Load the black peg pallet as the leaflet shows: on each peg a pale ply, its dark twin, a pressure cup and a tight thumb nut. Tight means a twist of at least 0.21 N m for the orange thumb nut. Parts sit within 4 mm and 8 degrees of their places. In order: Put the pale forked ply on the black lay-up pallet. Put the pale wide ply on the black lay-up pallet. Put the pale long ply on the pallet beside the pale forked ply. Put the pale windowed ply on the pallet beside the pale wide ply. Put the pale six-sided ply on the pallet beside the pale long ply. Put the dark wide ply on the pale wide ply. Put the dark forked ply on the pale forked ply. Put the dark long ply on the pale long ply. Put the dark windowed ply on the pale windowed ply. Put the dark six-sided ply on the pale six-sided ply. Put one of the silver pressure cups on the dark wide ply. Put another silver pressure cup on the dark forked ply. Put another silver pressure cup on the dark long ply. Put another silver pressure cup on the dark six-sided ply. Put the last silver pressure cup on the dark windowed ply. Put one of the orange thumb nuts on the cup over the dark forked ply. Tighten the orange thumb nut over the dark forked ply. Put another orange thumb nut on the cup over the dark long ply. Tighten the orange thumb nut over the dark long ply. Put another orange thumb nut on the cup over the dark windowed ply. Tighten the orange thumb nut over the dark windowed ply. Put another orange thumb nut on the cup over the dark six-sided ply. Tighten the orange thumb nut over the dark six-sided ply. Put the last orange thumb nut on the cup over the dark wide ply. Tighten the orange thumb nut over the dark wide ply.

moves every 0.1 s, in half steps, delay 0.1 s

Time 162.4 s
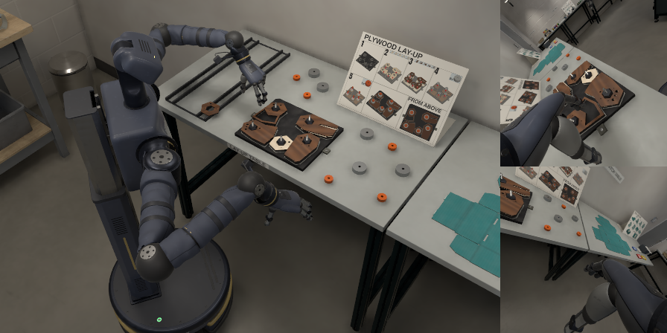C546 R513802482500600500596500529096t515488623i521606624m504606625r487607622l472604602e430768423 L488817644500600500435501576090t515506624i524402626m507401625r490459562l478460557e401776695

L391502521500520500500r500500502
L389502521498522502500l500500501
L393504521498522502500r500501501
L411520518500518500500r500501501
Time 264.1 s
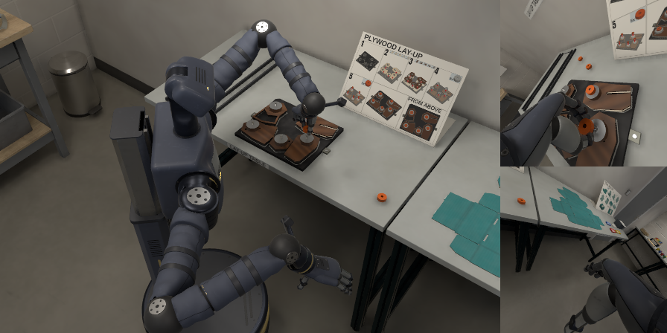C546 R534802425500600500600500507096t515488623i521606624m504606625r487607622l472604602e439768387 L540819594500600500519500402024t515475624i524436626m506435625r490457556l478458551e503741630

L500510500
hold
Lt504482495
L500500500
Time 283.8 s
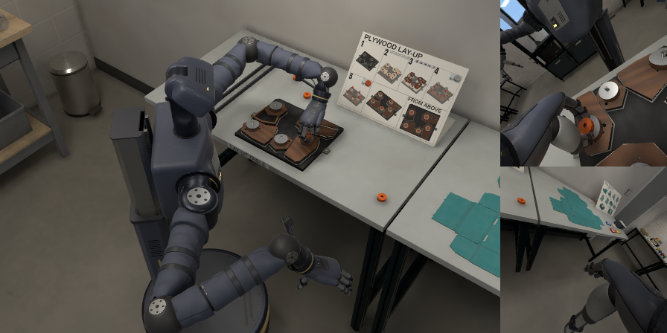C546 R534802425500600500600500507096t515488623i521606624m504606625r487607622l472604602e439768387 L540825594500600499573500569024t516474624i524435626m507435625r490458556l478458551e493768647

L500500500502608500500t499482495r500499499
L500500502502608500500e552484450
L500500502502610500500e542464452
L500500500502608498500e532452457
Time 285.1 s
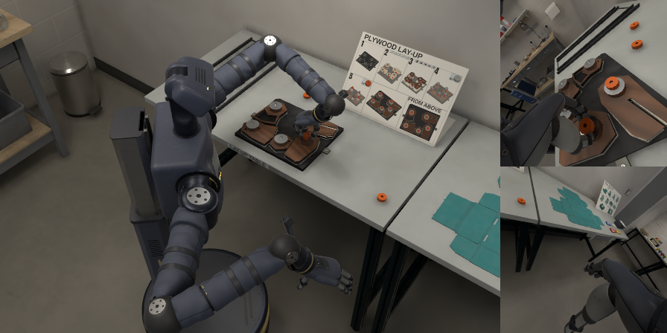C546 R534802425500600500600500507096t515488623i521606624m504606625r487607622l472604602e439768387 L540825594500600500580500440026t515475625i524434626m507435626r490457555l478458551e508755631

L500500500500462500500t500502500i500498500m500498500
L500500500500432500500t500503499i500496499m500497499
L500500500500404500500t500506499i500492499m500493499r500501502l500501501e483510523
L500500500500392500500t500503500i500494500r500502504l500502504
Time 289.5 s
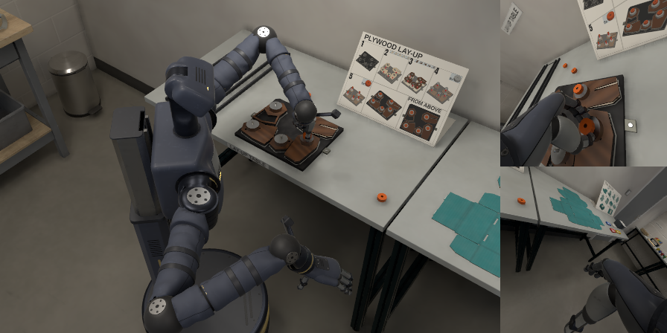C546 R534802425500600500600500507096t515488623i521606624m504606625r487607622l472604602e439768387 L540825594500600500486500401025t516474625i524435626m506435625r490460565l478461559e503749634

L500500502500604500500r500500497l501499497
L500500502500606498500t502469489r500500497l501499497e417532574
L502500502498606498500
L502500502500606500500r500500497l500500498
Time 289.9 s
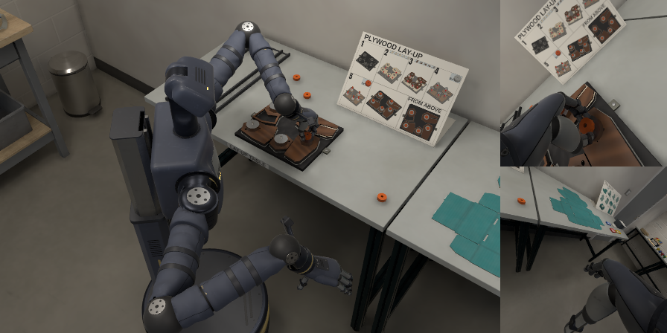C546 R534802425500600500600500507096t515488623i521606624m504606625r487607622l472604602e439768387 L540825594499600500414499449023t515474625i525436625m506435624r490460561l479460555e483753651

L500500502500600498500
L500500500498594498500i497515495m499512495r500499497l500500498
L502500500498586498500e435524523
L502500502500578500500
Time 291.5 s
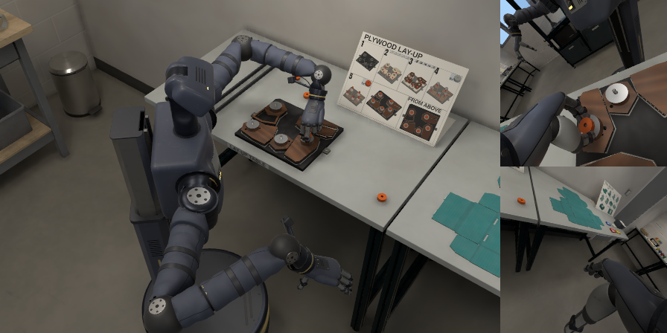C546 R534802425500600500600500507096t515488623i521606624m504606625r487607622l472604602e439768387 L540825594501600500553499585023t520473625i524435626m505436624r489457556l478458550e488768651

L498500498500584502500t496470489i498518494e558488457
L498500500500564502500
L498500500500546500500t491469488m501509496
L498500500500524500500
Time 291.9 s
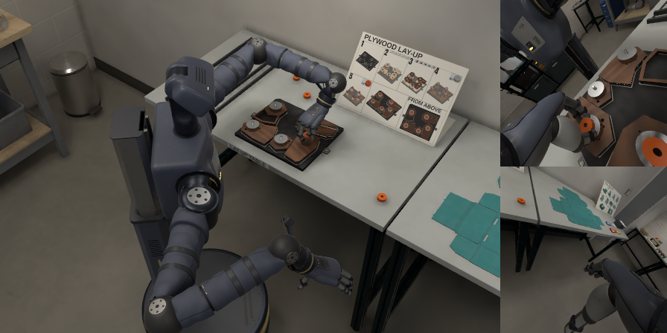C546 R534802425500600500600500507096t515488623i521606624m504606625r487607622l472604602e439768387 L540825594500600500585500552022t523473625i524435626m505437624r489457556l478458550e497767645

Lt490470488m501508497
hold
hold
L496500502500522500500t489470488
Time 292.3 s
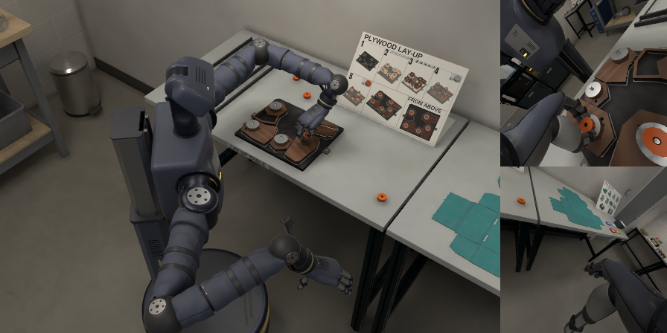C546 R534802425500600500600500507096t515488623i521606624m504606625r487607622l472604602e439768387 L540825594500600500588500547022t521473625i524435626m506437624r489457556l478458550e499767643

L496500500500540500500e519490481
L498500500500540500500
L498500502500532500500
L496500502502520500500
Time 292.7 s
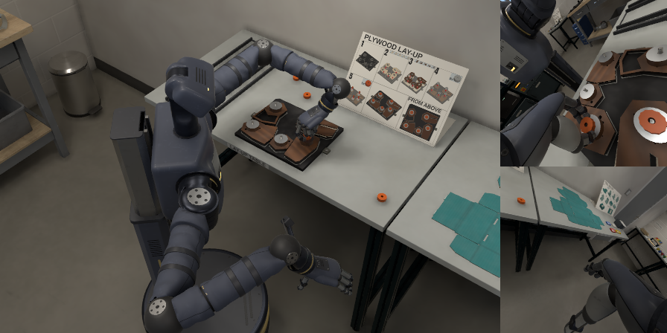C546 R534802425500600500600500507096t515488623i521606624m504606625r487607622l472604602e439768387 L540825594500600499597500524022t519473625i524434626m506437624r489457556l478458550e502766640

Lt490470488
hold
hold
L498500502500522500500t489470488
L498500502500542500500e517488481
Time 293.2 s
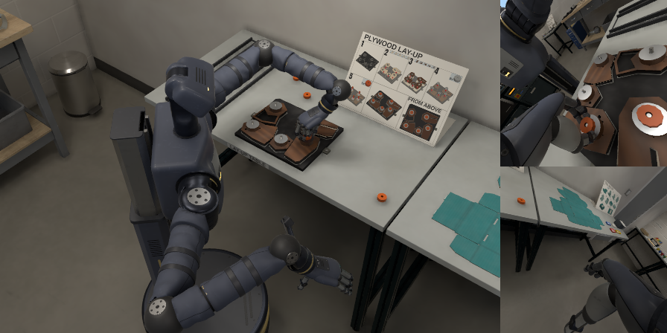C546 R534802425500600500600500507096t515488623i521606624m504606625r487607622l472604602e439768387 L540825594500600500598500519022t519473625i524435626m506437624r489457556l478458550e503766639

L498500502500542500500e515478481
L498500504500534500500t488470488
L498500504500520500500
Lt503477492i497520493
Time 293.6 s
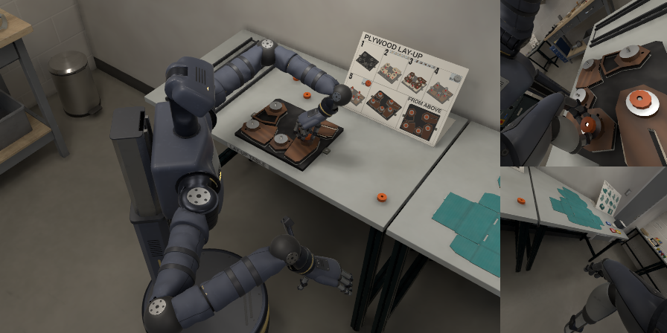C546 R534803424500600500600500507096t515488623i521606624m504606625r487607622l472604602e439768387 L539825593500600499600500490012t502464621i524435626m506440624r489457556l478458550e506763636

Lt516482494i497519494m500509496
Lt514491498
L508500508t511492498
Lt508500501i498509496m499503498r500501502l500501501
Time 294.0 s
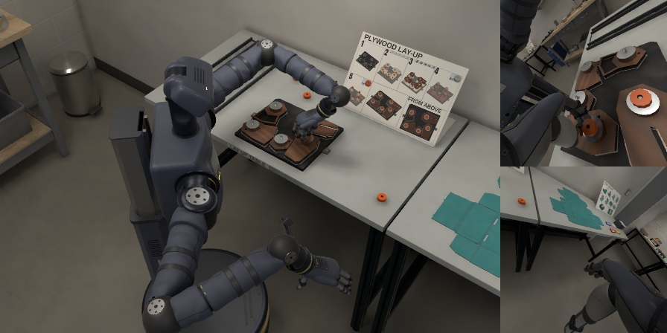C546 R533802425500600500600500507096t515488623i521606624m504606625r487607622l472604602e439768387 L538825593499600499599501489000t504450616i524439626m507442623r489457556l478458550e506763636

Lt504517505i499496499m500492501r500502506l501501503
L508500508t508530508i500489500m500486502r500501506l501502507
L510494506t508533508i500486500m500486502r500501504l501501505
L512478503502494500500t512534507m500490501r500500502e498476496
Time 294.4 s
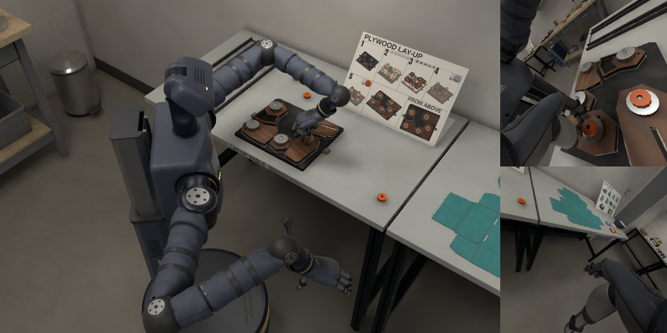C546 R533802425500600500600500507096t515488623i521606624m504606625r487607622l472604602e439768387 L538824593499600499599500488006t503455617i523434625m507434624r490458561l478460554e506763636

L516466493502486500500t511529503i500496500r500500502l500500502e501460488
L533464465500464500500t507509501r500500502e515468473
L549476436500442500500t502497500r500500502l500500502e528488461
L563490421500430500500t499492500e536506454
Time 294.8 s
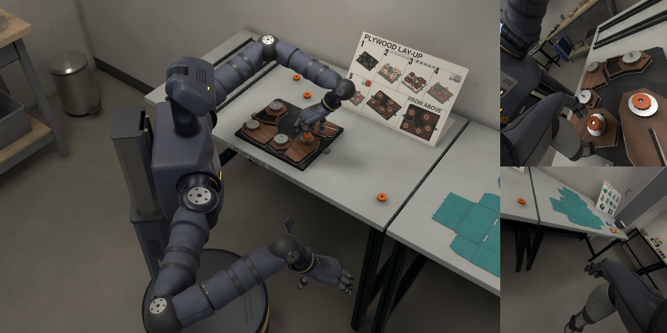C546 R534802425500600500600500507096t515488623i521606624m504606625r487607622l472604602e439768387 L543818591500600500600500502051t516490624i523424625m507424625r490459564l478461558e507757633

L569498417500424500500r500501501e532518459
L571502417500422498500t499497500e526518463
L569502417500422498500r500501501e523512465
L569500417498422498500e519504467
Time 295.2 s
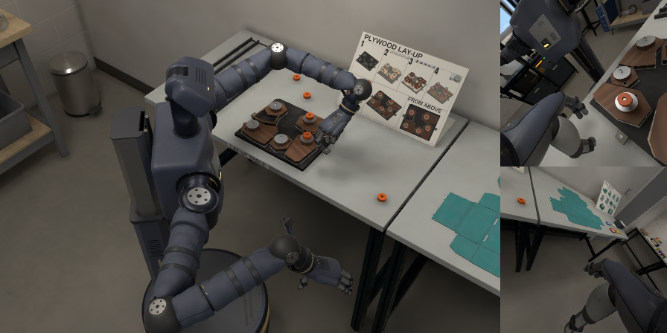C546 R534802425500600500600500507096t515488623i521606624m504606625r487607622l472604602e439768387 L559817570499600501579500561043t515482624i523424625m507424625r490459565l478461559e516760620

L569500417498422498500
L569498417500422498500
L569500417500422498500
L569500417498422498500
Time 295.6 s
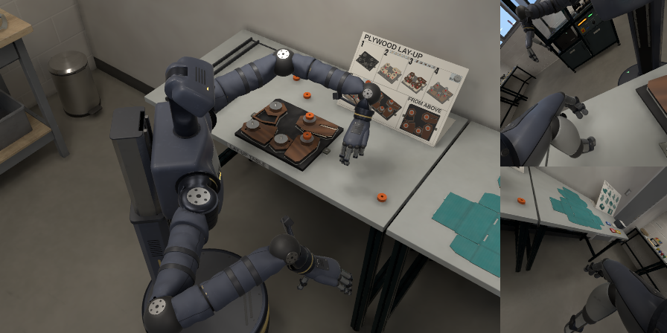C546 R534802425500600500600500507096t515488623i521606624m504606625r487607622l472604602e439768387 L573817554499600501539500592043t515482624i523424625m507424625r490460566l478461559e519760615

L569498417498422498500
L571498417500422498500e514474445
L567504419500424496500
L551524436500440496500
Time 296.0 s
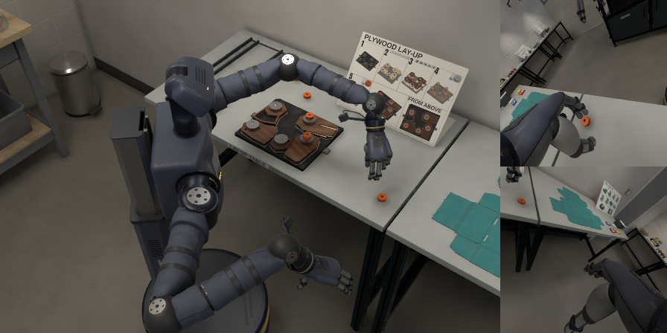C546 R534802425500600500600500507096t515488623i521606624m504606625r487607622l472604602e439768387 L590817534499600501474499597043t515482624i523424625m507424625r490460566l478461559e524756600

L534546459498460498500e510518464
L519552481498480498500e509530482
L506544496e504522496
L500524500500498498500e502514502
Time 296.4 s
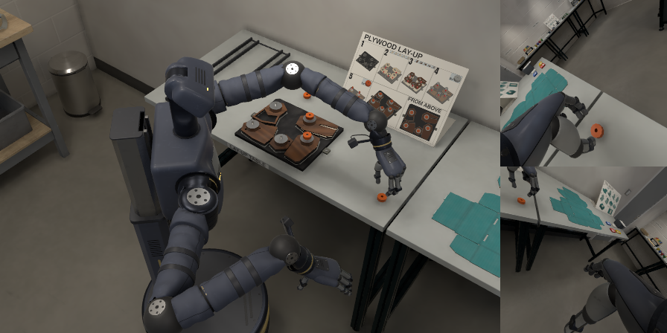C546 R534802425500600500600500507096t515488623i521606624m504606625r487607622l472604602e439768387 L597826526499600500451500587043t515482624i523424625m507424625r490460566l478461559e526760595

Le500504502
hold
hold
L500518502
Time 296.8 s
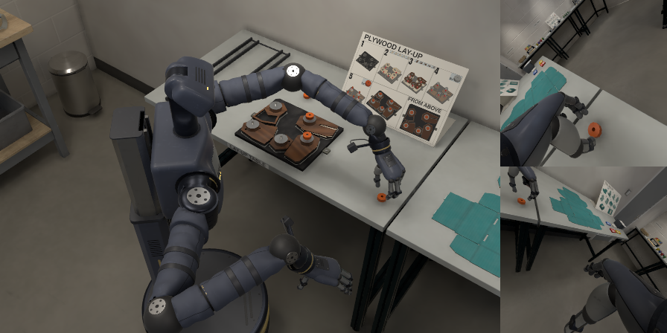C546 R534802425500600500600500507096t515488623i521606624m504606625r487607622l472604602e439768387 L597828526500600500450500587043t515482624i523424625m507424625r490460566l478461559e526761595

L500534502
L500536500
L500528500
L498520500
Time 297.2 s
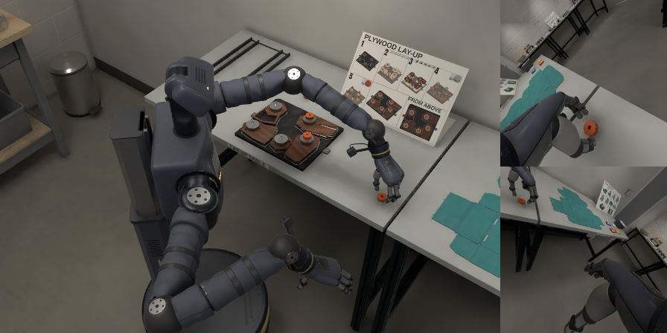C546 R534802425500600500600500507096t515488623i521606624m504606625r487607622l472604602e439768387 L597834526500600500450500587043t515482624i523424625m507424625r490460566l478461559e526765595

L500514500
hold
hold
hold
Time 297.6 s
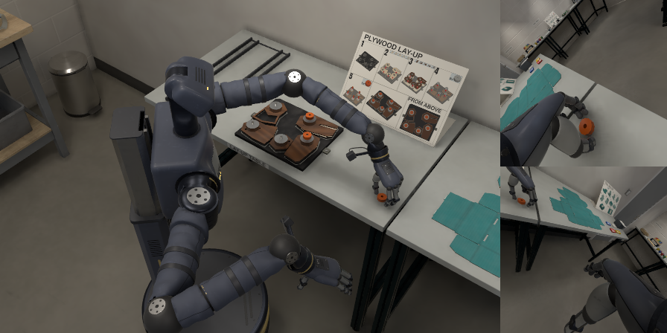C546 R534802425500600500600500507096t515488623i521606624m504606625r487607622l472604602e439768387 L597837526500600500450500587043t515482624i523424625m507424625r490460566l478461559e526767595

Lt500495500i500505500m500505500
hold
Li500505500m500505500
Lt500496500i500505500m500505500
Lt500496500i500505500m500505500
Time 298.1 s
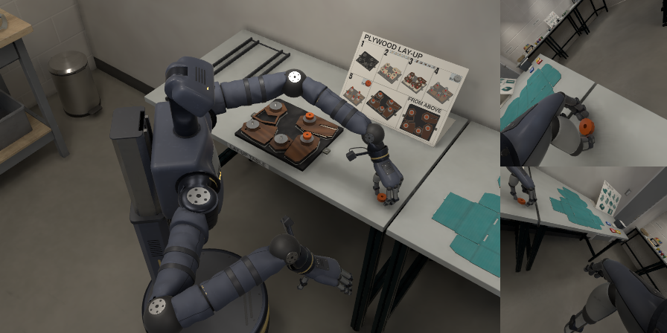C546 R534802425500600500600500507096t515488623i521606624m504606625r487607622l472604602e439768387 L597837526500600500450500587034t515478624i523429625m507429625r490460566l478461559e526767595

Lt500496500i500505500m500505500
Lt500501500i500503500m500505500
Lt500496499m500502499
Lt501488497i499504498m499503498r500500498l501500498
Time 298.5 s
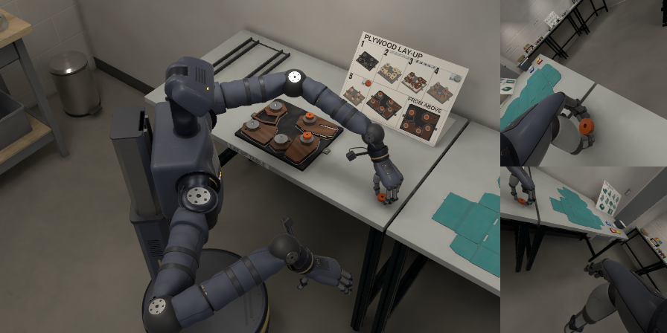C546 R534802425500600500600500507096t515488623i521606624m504606625r487607622l472604602e439768387 L597837526500600500450500587028t515477625i524434626m507435626r490460566l478461559e526767595

Lt501483496i499505498m499505498r500500497
L500486502i499506498m500506498l501500497
L500460502i499508499m500507498r500500497
L498430504502498498500i499508498r500500497l501500498e494452506
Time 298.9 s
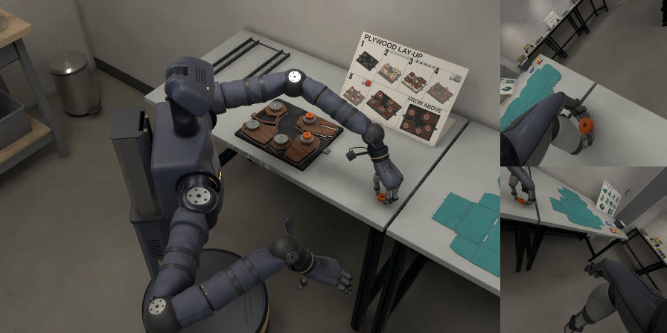C546 R534802425500600500600500507096t515488623i521606624m504606625r487607622l472604602e439768387 L597836526500600500450500587025t515474624i523434625m506434625r490460563l479460557e526766595

L494408508502496498500m500508497l500500498e487432513
L481410527500480500500t501485496r500499497l500500498e477416531
L462432554500456502500l500499498
L449460574500442500500t501484496i499508498r500499497l500499498e442386553
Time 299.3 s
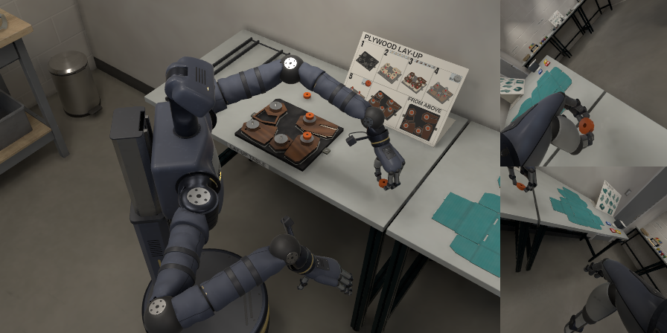C546 R534802425500600500600500507096t515488623i521606624m504606625r487607622l472604602e439768387 L594817531501600501440500580025t515474624i523434625m507435625r490459559l479460554e520745602

L443482578500438500500l500499498
L445496574498438502500r500499498
L451500568500444502500e445412480
L455502562502448502500e460452508
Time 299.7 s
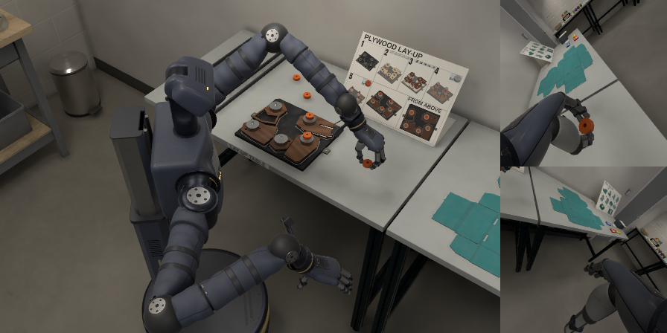C546 R534802425500600500600500507096t515488623i521606624m504606625r487607622l472604602e439768387 L583813546501600500413501550025t515474624i524434625m507435625r490459557l478459552e509726604

L457502560500450502500r500499499l500499499e469478529
L453502572500442502500e470490545
L442500587500428502500e469506567
L432498593500422500500e470524585
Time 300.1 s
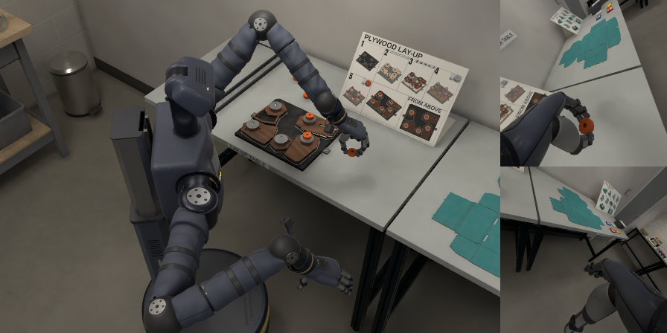C546 R534802425500600500600500507096t515488623i521606624m504606625r487607622l472604602e439768387 L571813563499600500400499504025t515474624i524434625m507435625r490458556l478458551e499719614

L430500597502420500500e474540589
L432502601502418502500e480552585
L432502601500418502500e479562581
L430502599500418502500e477570577
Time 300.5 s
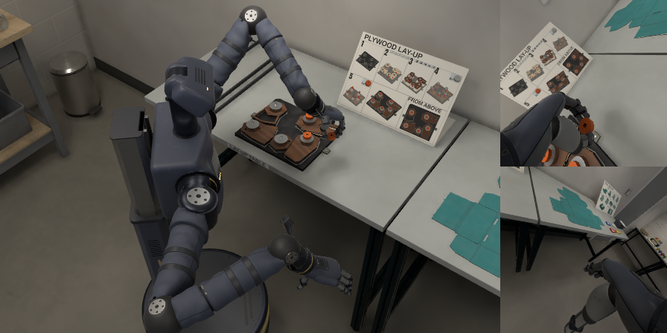C546 R534802425500600500600500507096t515488623i521606624m504606625r487607622l472604602e439768387 L555813584501600500416500446025t515474624i524434625m507435625r490458556l478458551e493730633

L430502599502418504500e475572569
L430502601502420504500e466554555
L428502601500420504500e456532544
L428500599500418504500e450524540
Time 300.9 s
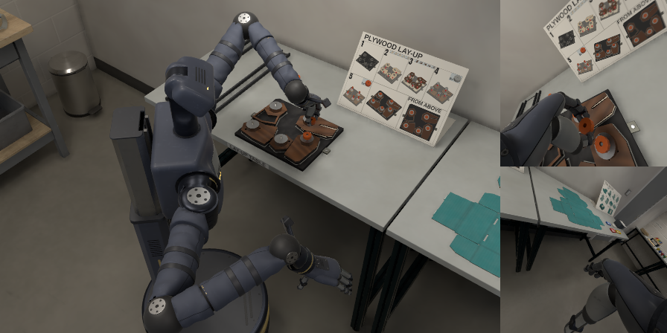C546 R534802425500600500600500507096t515488623i521606624m504606625r487607622l472604602e439768387 L542813603501600500456500410025t515474624i524434625m507435625r490457556l478458551e487740644

L428500599502418504500e448528540
L430502599502418504500e442536543
L430502601500418502500e432540541
L434508593500424502500e432544537
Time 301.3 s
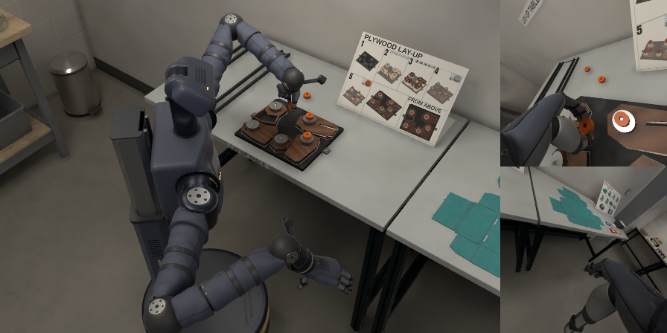C546 R534802425500600500600500507096t515488623i521606624m504606625r487607622l472604602e439768387 L524813628501600500523500403025t515474624i524434625m507435625r490457556l478458551e469749656

L441516581500432504500e443534526
L458526556500452504500e465522514
L481536527500478504500e486522509
L496530506500494502500
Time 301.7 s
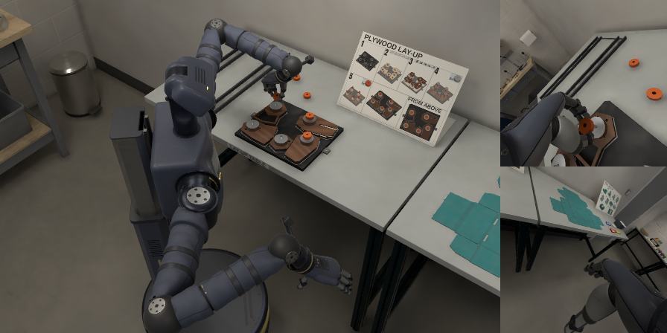C546 R534802425500600500600500507096t515488623i521606624m504606625r487607622l472604602e439768387 L513817643500600500561499421025t515474624i524434625m507435625r490457556l478458551e461756660

L500514500
hold
hold
L500506500
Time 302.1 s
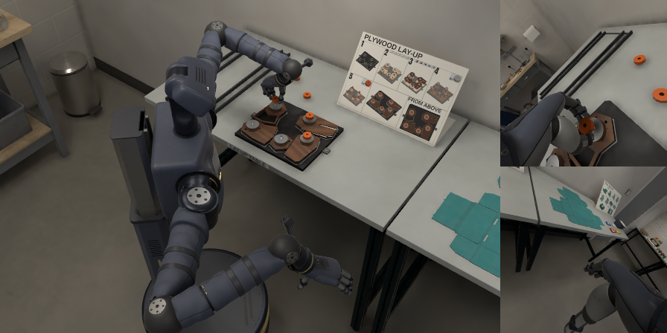C546 R534802425500600500600500507096t515488623i521606624m504606625r487607622l472604602e439768387 L513820643500600500562500422025t515474624i524434625m507435625r490457556l478458551e461757660

L502516500502500500500
L502520500e504512502
L500518500e502514502
L498510500e500512502
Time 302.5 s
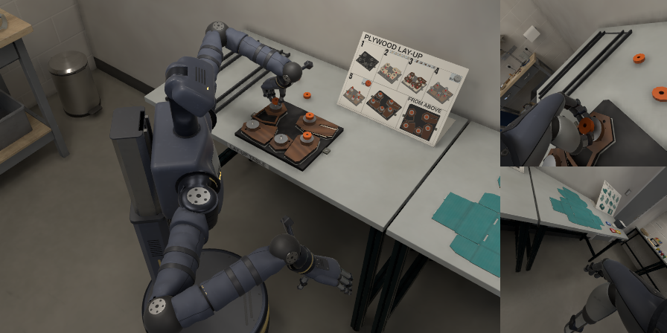C546 R534802425500600500600500507096t515488623i521606624m504606625r487607622l472604602e439768387 L514823643500600501562501422025t515474624i524434625m507434625r490457556l478458551e462758660

Le502506500
hold
hold
L500500500498522500500
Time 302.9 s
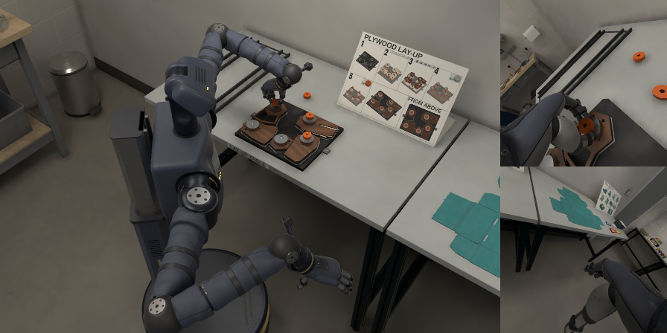C546 R534802425500600500600500507096t515488623i521606624m504606625r487607622l472604602e439768387 L513824643500600501562501422025t515474624i524434625m507435625r490457556l478458551e462759660

L500500500498548500500e470528509
L500500500500576500500
L500502500500600500500
L500500500500608500500
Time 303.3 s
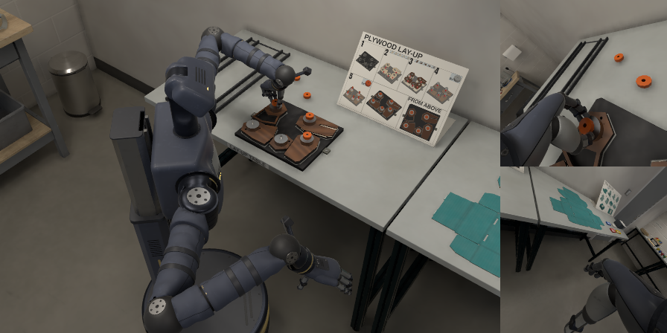C546 R534802425500600500600500507096t515488623i521606624m504606625r487607622l472604602e439768387 L513824643499600500522500402024t516474624i524434625m507435625r490457556l478458551e451768663

L500500500500610500500e382574499
L500500500500608500500t499484496
L498500498500606498500e379554471
L500502498500606498500e389520469
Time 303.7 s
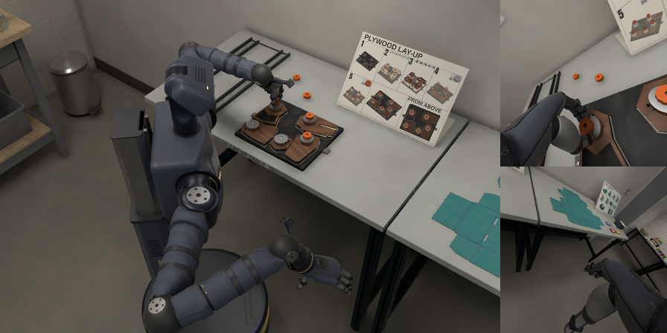C546 R534802425500600500600500507096t515488623i521606624m504606625r487607622l472604602e439768387 L513824643499600500443499418024t515474624i524435625m506435625r490457556l478458551e425783660

L498502500500606500500e409478472
L498500500498598500500e435458481
Re500502500 L500500500498588498500
L500500500498582498500e488494495
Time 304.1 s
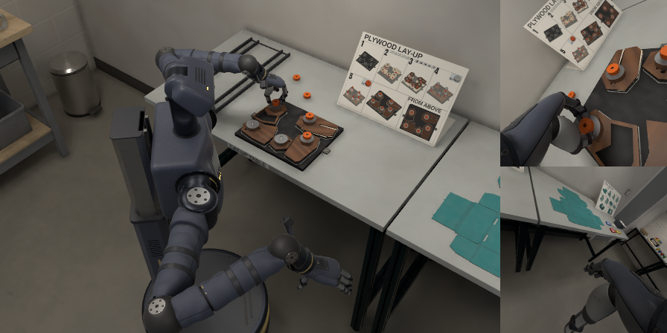C546 R534803425500600500600500507096t515488623i521606624m504606625r487607622l472604602e439769387 L513824643499600501402499480024t515473624i524434625m507434625r490457556l478458551e411777655

Re498496500 L500500500498580498500
L500500500498582500500e524508509
L500502500498586502500
L500500500498596502500
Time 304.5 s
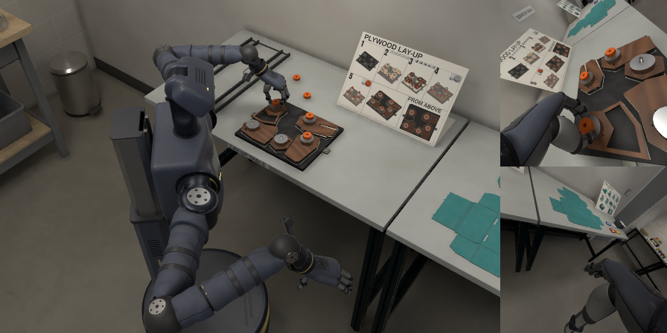C546 R534802425500600500600500507096t515488623i521606624m504606625r487607622l472604602e439768387 L513824643500600502406500534024t515473624i524434625m507434625r490457556l478458551e412777656

L500500500496604502500
L500500500496608502500
L500500500498610502500
L500500500498612502500
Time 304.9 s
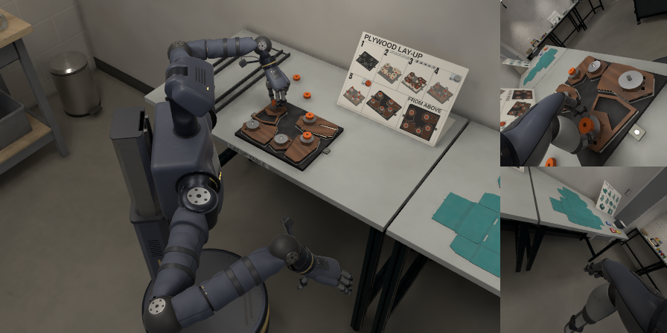C546 R534802425500600500600500507096t515488623i521606624m504606625r487607622l472604602e439768387 L513824643501600501465499594024t515473624i524434625m507434625r490457556l478458551e432775662

L500500500498612502500
L500500500500612502500
L500500500500612502500
Re500500502 L500500500500610502500e578482491
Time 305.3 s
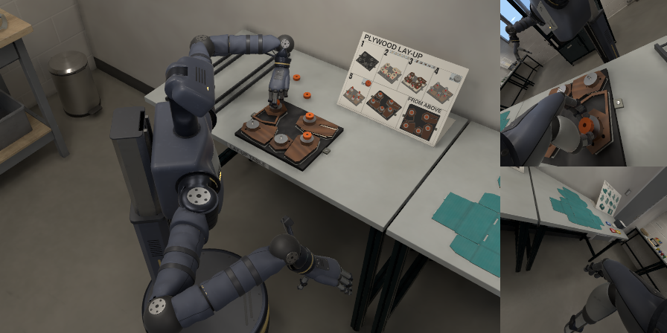C546 R534802425500600500600500507096t515488623i521606624m504606625r487607622l472604602e439768387 L513824643502600500548499588024t515473624i524434625m507434625r490457556l478458551e453772663

L500500500502606502500
L500500500502594502500e546480490
Re500496502 L500500500500586502500e536468490
L500500500500582500500e524460491
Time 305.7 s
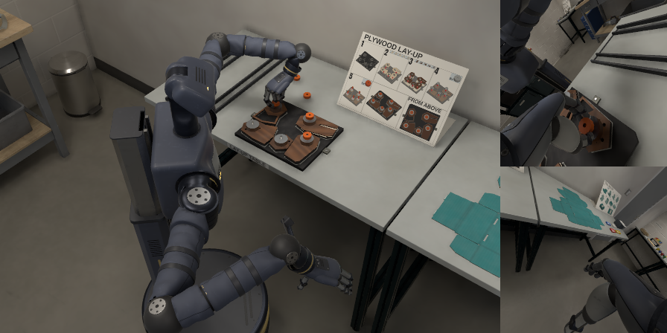C546 R534802425500600500600500507096t515488623i521606624m504606625r487607622l472604602e439767387 L513824643500600500595500530024t514473624i524434625m507434625r490457556l478458551e464766661

L500500500500578500500e518464491
L500500500500556502500
Lt502484496
L498500500500504500500
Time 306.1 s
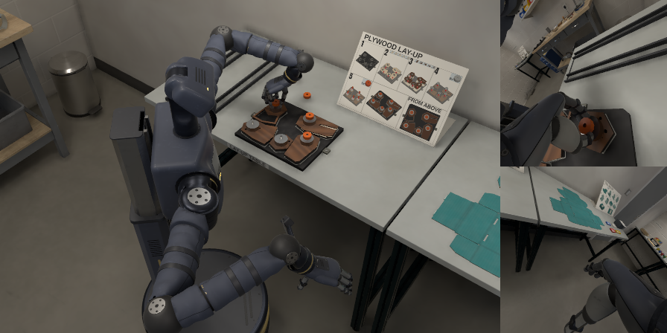C546 R534802425500600500600500507096t515488623i521606624m504606625r487607622l472604602e439768387 L513824643500600500598500482024t514473624i524434625m507434625r490457556l478458551e466762660

hold
Lt501485496
L500500500500498500500t500493498i499504499m500503499
L498500500500496500500t499500500i500499500m500499500
